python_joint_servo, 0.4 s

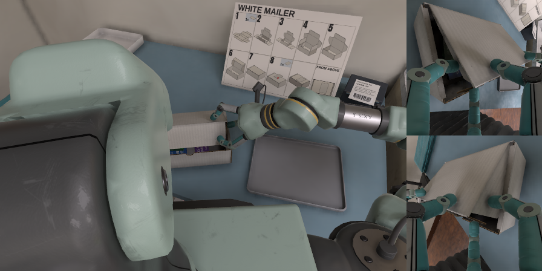R joints 74 56 -79 133 -131 53 9, 461 -84 993, 41 67 -62, -30 -54 -78, 51, tips 0 -38 146, 27 16 145, -27 15 145. L joints 73 59 -78 135 -133 53 11, 456 100 991, 44 -65 -62, 33 -52 79, 53, tips 0 35 146, 28 -18 146, -30 -17 146. Torso joints 357. Base. Camera -13 -47 1511, 65 3 -76, -3 -100 -6
right.servo_j([1.296, 0.978, -1.381, 2.316, -2.288, 0.923, 0.159])
right.gripper.move(0.051)
right.move_thumb(0.000, -0.038, 0.146)
right.move_index(0.027, 0.016, 0.145)
right.move_middle(-0.027, 0.015, 0.145)
left.servo_j([1.273, 1.027, -1.369, 2.348, -2.317, 0.920, 0.194])
left.gripper.move(0.053)
left.move_thumb(0.000, 0.035, 0.146)
left.move_index(0.028, -0.018, 0.146)
left.move_middle(-0.030, -0.017, 0.146)
torso.move(0.357)
base.move(0.000, 0.000, 0.000)

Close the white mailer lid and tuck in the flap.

right.servo_j([1.141, 1.005, -1.375, 2.400, -2.621, 0.879, 0.240])
right.gripper.move(0.050)
right.move_index(0.026, 0.015, 0.145)
right.move_middle(-0.027, 0.016, 0.145)
left.servo_j([1.122, 1.040, -1.368, 2.425, -2.658, 0.884, 0.263])
left.gripper.move(0.051)
left.move_thumb(0.000, 0.034, 0.146)
left.move_index(0.028, -0.016, 0.146)
left.move_middle(-0.029, -0.017, 0.146)
